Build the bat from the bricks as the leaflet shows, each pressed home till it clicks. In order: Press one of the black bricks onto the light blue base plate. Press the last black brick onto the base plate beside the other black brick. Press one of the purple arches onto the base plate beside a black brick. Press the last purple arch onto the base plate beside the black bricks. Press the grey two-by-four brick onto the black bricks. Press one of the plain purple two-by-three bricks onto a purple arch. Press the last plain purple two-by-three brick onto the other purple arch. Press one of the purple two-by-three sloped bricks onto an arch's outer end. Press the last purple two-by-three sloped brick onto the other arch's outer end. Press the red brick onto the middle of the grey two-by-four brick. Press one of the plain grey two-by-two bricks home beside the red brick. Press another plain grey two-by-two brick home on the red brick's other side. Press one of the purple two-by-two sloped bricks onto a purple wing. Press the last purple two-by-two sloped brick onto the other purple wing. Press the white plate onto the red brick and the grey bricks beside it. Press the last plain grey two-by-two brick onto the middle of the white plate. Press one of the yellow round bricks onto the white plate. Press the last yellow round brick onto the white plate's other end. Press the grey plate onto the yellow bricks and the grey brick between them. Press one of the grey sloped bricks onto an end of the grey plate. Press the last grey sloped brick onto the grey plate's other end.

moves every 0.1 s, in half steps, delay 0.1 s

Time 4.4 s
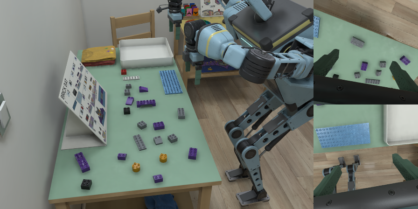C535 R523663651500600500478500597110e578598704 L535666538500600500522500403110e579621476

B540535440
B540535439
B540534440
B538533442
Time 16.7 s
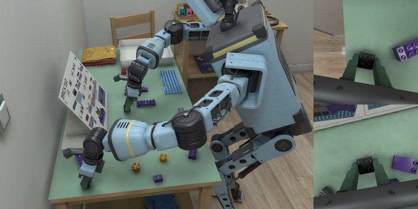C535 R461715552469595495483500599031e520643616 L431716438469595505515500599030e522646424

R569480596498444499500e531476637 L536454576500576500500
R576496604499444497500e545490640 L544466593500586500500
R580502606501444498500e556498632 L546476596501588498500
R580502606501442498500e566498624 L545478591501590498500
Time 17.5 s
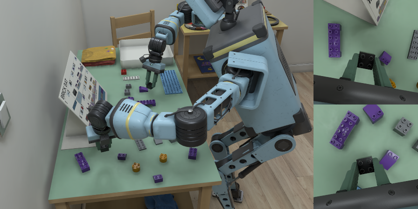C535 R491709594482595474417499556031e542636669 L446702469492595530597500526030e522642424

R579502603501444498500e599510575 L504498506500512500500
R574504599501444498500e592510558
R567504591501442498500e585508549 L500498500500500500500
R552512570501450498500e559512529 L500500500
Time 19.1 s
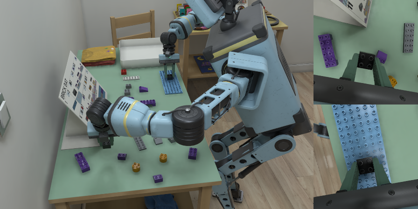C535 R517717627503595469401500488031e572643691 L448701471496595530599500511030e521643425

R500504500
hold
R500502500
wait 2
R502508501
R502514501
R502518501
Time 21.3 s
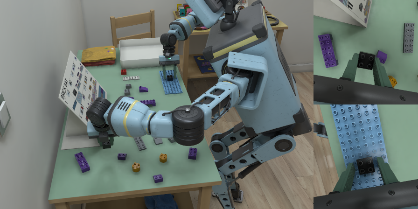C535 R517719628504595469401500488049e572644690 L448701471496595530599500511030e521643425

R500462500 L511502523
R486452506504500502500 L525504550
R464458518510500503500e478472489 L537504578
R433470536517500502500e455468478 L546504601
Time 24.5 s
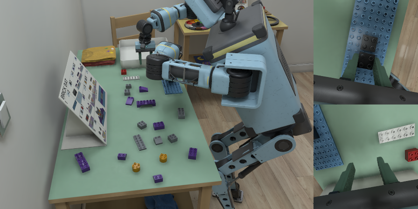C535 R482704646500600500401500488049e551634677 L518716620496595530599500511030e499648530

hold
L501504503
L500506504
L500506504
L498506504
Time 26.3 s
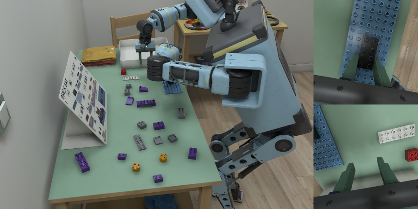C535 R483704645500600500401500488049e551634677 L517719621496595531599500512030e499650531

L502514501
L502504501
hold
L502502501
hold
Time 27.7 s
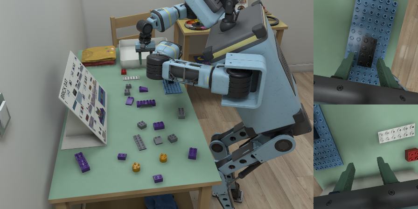C535 R482704646500600500401500488049e551634677 L517714620496595531599500512048e499648531

L465482440496496498500
L447496412494492499500
R500500491500508500500 L437498393494492499500
R501502476500522500500e490492493 L436500386494494499500
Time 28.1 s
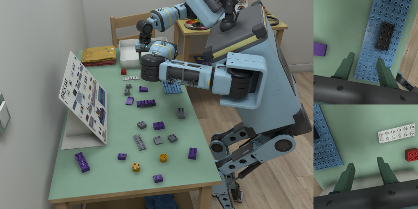C535 R482704646500600500401500489049e551634677 L509710606495596528599500516048e494643519

R501504447500536500500e479490483 L436502386494492499500
R499506415500550500500e468492471 L436502389494492499500
R501510394500556500500e456496458 L438502390494494499500
R500510382500558500500e449494449 L436500389493492496500
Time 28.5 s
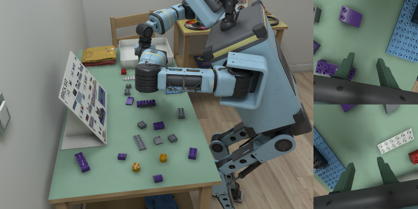C535 R483705632500600500402500519049e547633673 L495710581494597523598501521048e489642496

R502508378500560500500e449494441 L435500388493492496500
R503508377500560500500e448494434 L435500388494492499500
R502510378500560500500e450496429 L436500389494492499500
R502510378498560499500e453496423 L436498391494494499500
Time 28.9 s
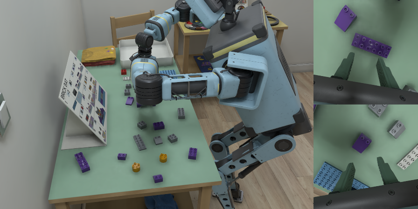C535 R483707605500600500419500559049e536632661 L481710557495598519596500527048e491640474

R503508379498558499500 L436500391492494498500
R503506381500558500500 L438502390492492498500
R503508390499560502500 L440502390495492497500e530500434
R503510408499560502500 L437500391495492497500e531494442
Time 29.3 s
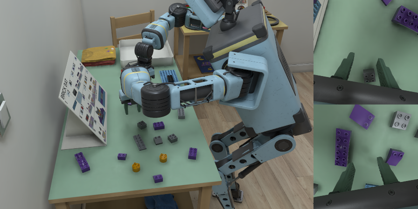C535 R484709579500600500452500588049e526632642 L468710533495599514595500532048e497640456

R503512435500550500500 L436498391494492499500
R501514462500536500500 L437498393494492499500
R501516485498522499500 L437502393493492496500
L432498393495492497500
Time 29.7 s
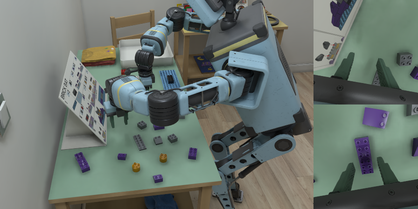C535 R484712567500600500484500599049e523633630 L454710509496599510593500537048e503640445

R500502500 L432498393494492499500
L430498392494492499500e502498496
L428498396494494499500e494496508
L426498401494494499500
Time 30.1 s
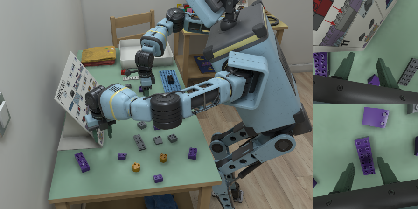C535 R484712567500600500486500599049e522634629 L439710485498600506590500543048e505641442

L430498412495492497500
L439504425493492496500
R500500500 L454508448494494499500
L472514471496496500500
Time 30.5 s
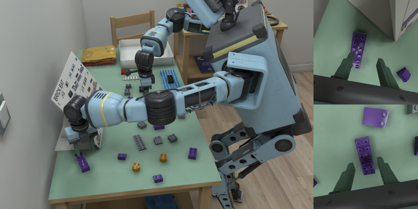C535 R484712567500600500486500599049e522634630 L425710467500600502588499547048e500643449

L486512487496496500500
hold
hold
L500500500500500500500
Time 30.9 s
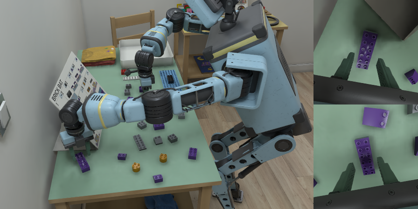C535 R484712567500600500486500599049e522634630 L422712465500600500587500549048e498645453

hold
hold
R500518500500502500500e498504495 L499518502
R500534500500504500500e496510489 L499534502
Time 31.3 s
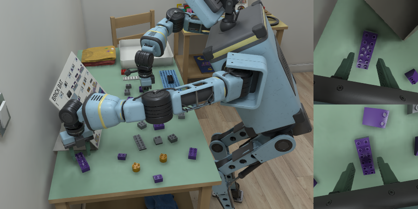C535 R484712566500600500486500599049e522634630 L422712464500600500587500549048e498645453

R498538499500504500500e497514492 L498538499
R497530501e496518494 L498532499
R499522502 L500524500
R500512500 L500512500
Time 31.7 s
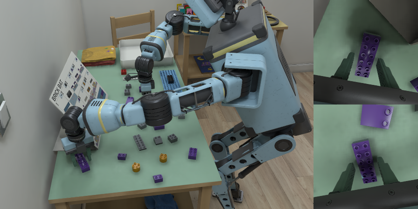C535 R484720567500600500488500599049e522637628 L422720464500600500587500549048e497648455

R500508500 L502506501
L500502500
hold
hold
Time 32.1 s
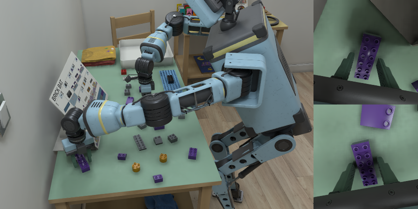C535 R484721567500600500488500599049e522638628 L422721464500600500587500549048e497649455

R500500500500502500460 L500500500500500500460
R500500500500502500460 L500500500500500500460
R500500500500500500460 L500500500500500500460
R500500500500500500469 L500500500500500500469
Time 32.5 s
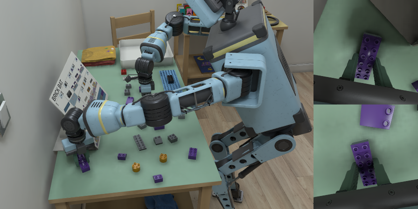C535 R484721567500600500489500599031e522638628 L422721464500600500587500549031e497649456

R500496500 L500498500
R500482500 L500482500
R500466504500502500500 L504462500500504500500
R510452525500514500500 L527446509500514500500
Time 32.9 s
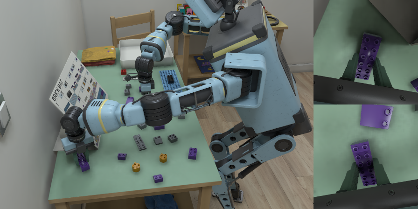C535 R484718567500600500489500599031e522638628 L422718464500600500587500549030e497649455

R524446552500528500500 L550438520500524500500
R534460581500544500500 L562444550500528500500
R540484604500554500500e540464591 L566458584501530498500
R541498616501560498500e549468595 L561472599501530498500e507478490
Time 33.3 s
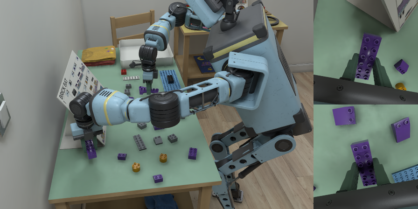C535 R489709580499600500514500599031e526630640 L433706472499600500594501533030e503641444

R544498615499562497500e556476594 L551478592501530498500
R547498614501560498500 L535484570501524498500
R548500615500560500500 L523490545501516498500
R546498616500560500500e579490585 L509494522
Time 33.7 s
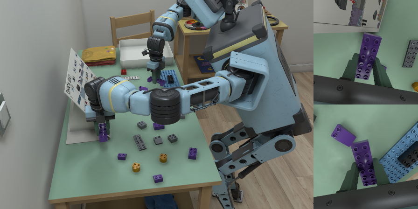C535 R499709605500600500556500583031e538625661 L442702489500600499599500514030e504637443

R546496616501562498500e584492579
R544496611501560498500e588504574 L500500500500500500500
R545498609501560498500e594526573
R539504597500560500500
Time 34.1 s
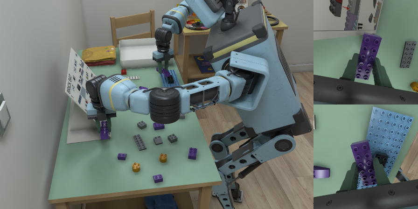C535 R508708629500600499587500549031e556624679 L443702491500600500599500512030e504637444

R531512582500558500500 L500500500
R519528552501542498500
R508540524501524498500
R503536508502510501500e502524505
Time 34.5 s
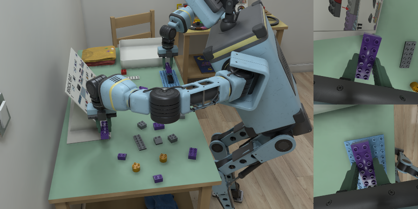C535 R514714645500600499599500513031e571631689 L443702491500600500599500512030e504637444

R502524501e504526506
hold
R500502500500500500500
hold
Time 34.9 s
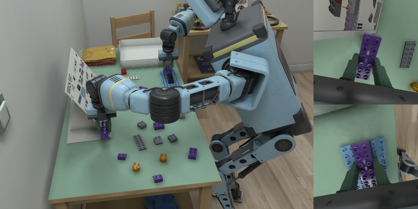C535 R514717645499600500599501512031e572634690 L443702491500600500599500512030e504637444

hold
R500502496
R499504493
R501506494
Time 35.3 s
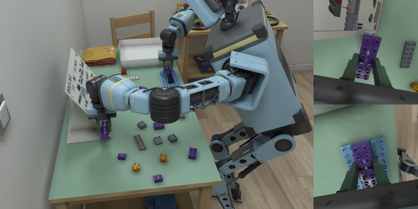C535 R514717644500600500599500512031e571634689 L443702491500600500599500512030e504637444

R500504496500502500500
R501504498
hold
R500504500
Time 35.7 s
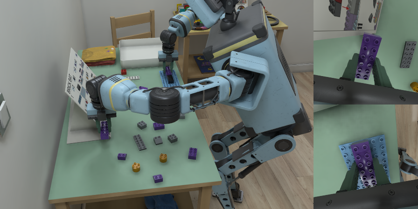C535 R514718644500600500599500511031e570635689 L443702491500600500599500512030e504637444

hold
hold
hold
R502502501500498500500
hold
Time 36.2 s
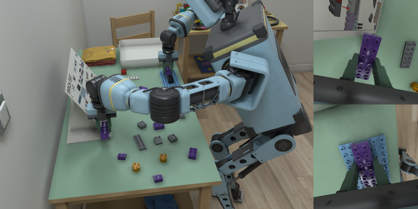C535 R514718644500600500599500511031e570635689 L443702491500600500599500512030e504637444

R502504501
hold
hold
R501502503
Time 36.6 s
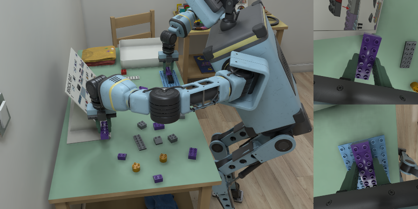C535 R515719644500600500599500512031e570635689 L443702491500600500599500512030e504637444

R501500503
R501500503500502500500
R502500501
R501500498
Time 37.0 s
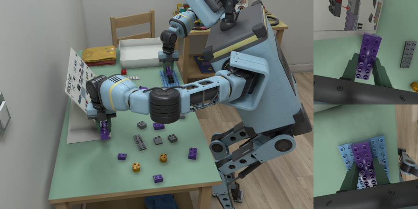C535 R515719644500600500599500511031e571635689 L443702491500600500599500512030e504637444

hold
hold
R498500499
hold
R500502500
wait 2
R500508500
R500514500
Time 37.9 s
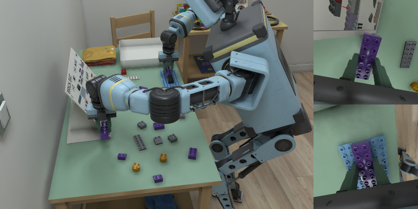C535 R515719644500600500599500511031e571635689 L443702491500600500599500512030e504637444

R500520500
R500522500
R502524501
hold
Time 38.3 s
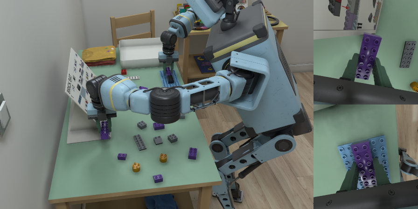C535 R515719644499600500599501511031e570636689 L443702491500600500599500512030e504637444

R502514501
R502506501
R502502501
hold
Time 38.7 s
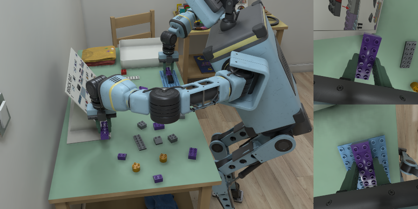C535 R515719644499600500599501511031e571636689 L443702491500600500599500512030e504637444

hold
hold
R500502500498500499518
hold
hold
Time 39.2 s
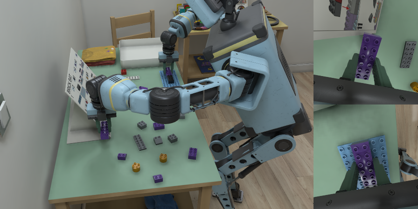C535 R515720644500600499599500511046e571636690 L443702491500600500599500512030e504637444

hold
R500496500 L501500503
R500476500 L509502513
R498454499e507474499 L523502531
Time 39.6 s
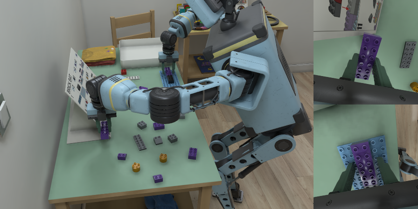C535 R515719644500600499599500511049e571636690 L443702491500600500599500512030e504637444

R484454492e492476494 L541504558
R462466482e465480481 L558504582
R433478469 L568506598
R408480460 L570508603
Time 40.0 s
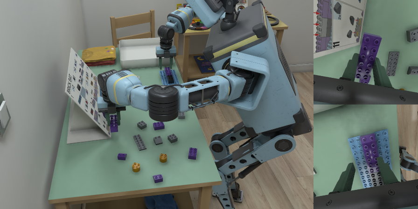C535 R509710641500600499599500511049e569631688 L453703506499600500599501512030e503636446

R397480452502500501500 L568506602e475492546
R397480452 L572506602501502498500e474490554
R409484458 L572504602e474496558
R423486462 L574504603e473494569
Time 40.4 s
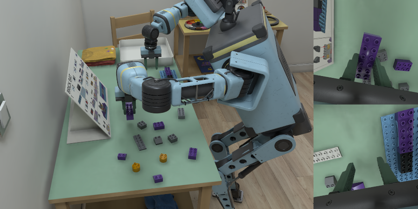C535 R488706631500600500599500511049e550629676 L469704528500600500599500511030e497635455

R446490474 L572504604
R468494484 L568506602
R487500496500500500500 L571508601
L573506600
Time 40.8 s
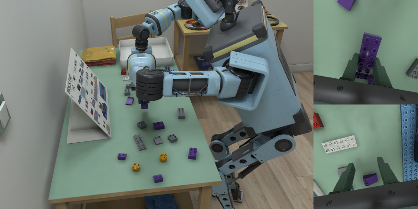C535 R477704626500600500599500511049e541630667 L484705550500600500599500511030e492635472

R500500500 L573506600e492498603
L571506601
L571504601
L571504601
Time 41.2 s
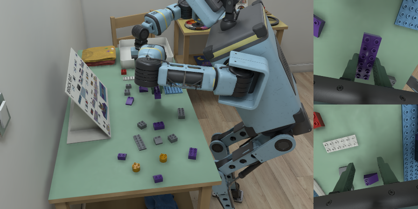C535 R477704626500600500599500511049e540630666 L500706572500600500599500511030e490635495

L569504601
L565506599
L556512585
L547520568
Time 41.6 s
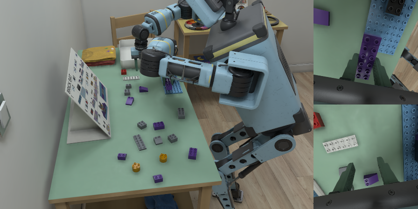C535 R477704626500600500599500511049e541630666 L514708594500600500599500511030e494638518

L530532544
L514540520
L504534506e505510512
L500522500e502504505
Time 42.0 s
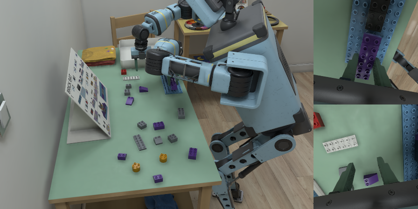C535 R477704626500600500599500511049e541630666 L520715602500600500599500511030e499642530

L500510500
hold
hold
hold
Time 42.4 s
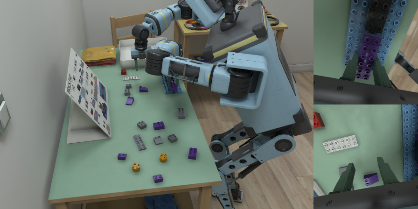C535 R477704626500600500599500511049e541630666 L520717602500600500599500511030e499643530

R500500500 L498502504499500502500
L499504506
L499506506
L500506504
hold
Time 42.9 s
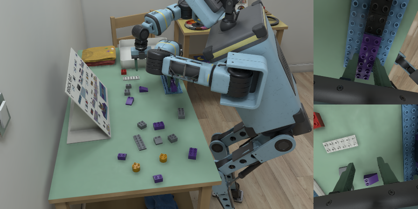C535 R477704626500600500599500511049e541630666 L520717603499600500599501511030e499643531

L500504500
hold
L500502500
L500502500
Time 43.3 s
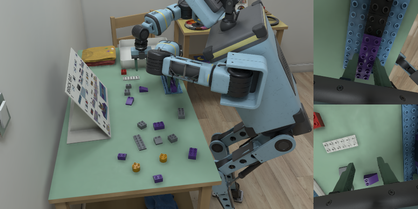C535 R477704626500600500599500511049e541630666 L520718603499600500599501511030e499644531

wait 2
L500508500
L500514500
L500520500
L500522500
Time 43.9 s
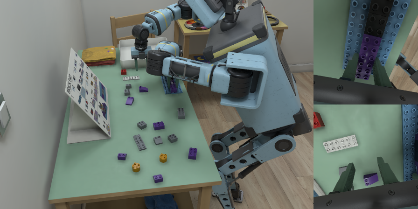C535 R477704626500600500599500511049e541630666 L520719603499600500599501511030e499644531

L500522500
L500524500
L500514500
L500504500
L500502500
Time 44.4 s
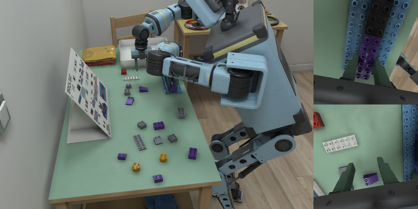C535 R477704626500600500599500511049e541630666 L520719603499600500599501511030e499644531

hold
hold
hold
L500502500500500500518
hold
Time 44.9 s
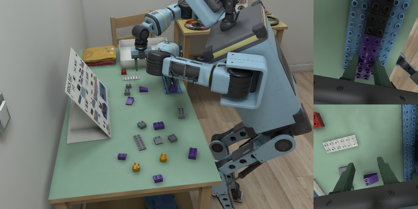C535 R477704626500600500599500511049e541630666 L520719603499600500599501511030e499644531

hold
hold
L502496501
L500474500
